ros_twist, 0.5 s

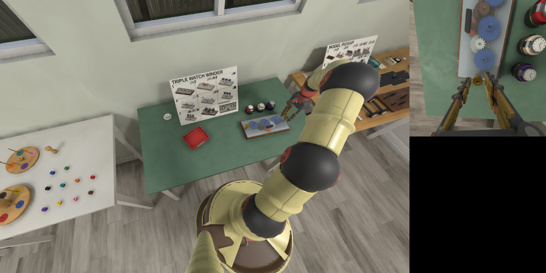R 568 -402 81, 1 0 -100, 95 31 1, 36. Base. Camera 43 180 887, 47 -4 -88, -9 -100 0

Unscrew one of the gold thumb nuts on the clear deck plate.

twist: {linear: {x: 0.000, y: 0.000, z: 0.000}, angular: {x: 0.00, y: 0.00, z: 0.00}}
gripper: {position: 0.000}
cmd_vel: {linear: {x: 0.000, y: 0.000}, angular: {z: 0.000}}
